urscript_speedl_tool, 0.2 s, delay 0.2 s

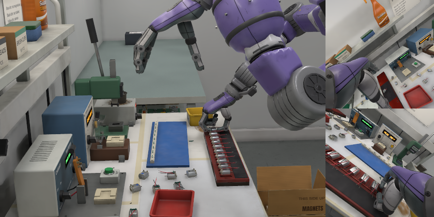R 156 546 1551, -4 100 0, -100 -4 -6, 6, tips 18 32 107, 18 61 108, 7 44 73, -10 40 65. L 10 200 985, 0 100 0, 100 0 -5, 96, tips 15 12 123, 21 -106 124, 4 -106 125, -13 -107 122. Base. Camera 570, -1 28 96, 100 3 0

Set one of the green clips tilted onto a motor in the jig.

speedl(in_tool([0.000, 0.013, -0.011, 0.00, 0.00, 0.00]), a=5) # right
rq_move(239) # right
set_thumb([0.000, 0.000, 0.000]) # right
set_index([0.000, 0.000, 0.000]) # right
set_middle([0.000, 0.000, 0.000]) # right
set_ring([0.000, 0.000, 0.000]) # right
speedl(in_tool([0.000, 0.000, 0.000, 0.00, 0.00, 0.00]), a=5) # left
rq_move(0) # left
set_thumb([0.000, 0.000, 0.000]) # left
set_index([0.000, 0.000, 0.000]) # left
set_middle([0.000, 0.000, 0.000]) # left
set_ring([0.000, 0.000, 0.000]) # left
set_base([0.000, 0.000, 0.00])
